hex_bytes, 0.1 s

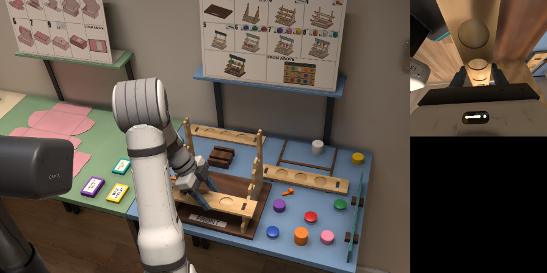R -88 975 836, 44 88 -17, 36 0 93, 58. Base. Camera 1090, -7 66 75, 99 11 0

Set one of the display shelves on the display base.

8227FF83880080080090B800800800
